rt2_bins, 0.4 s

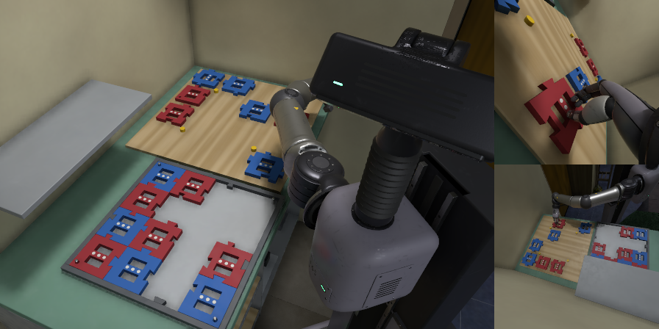R -124 -666 863, 8 -17 -98, 83 -53 16, 15, tips 8 33 104, 18 61 105, 3 60 105, -8 34 54. Base. Camera 372 321 1655, -23 -69 -69, -95 31 0

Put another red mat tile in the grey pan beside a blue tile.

0 130 131 118 132 127 114 206 128 128 128 128 128 128 128 128 128 128 128 128 128 128 128
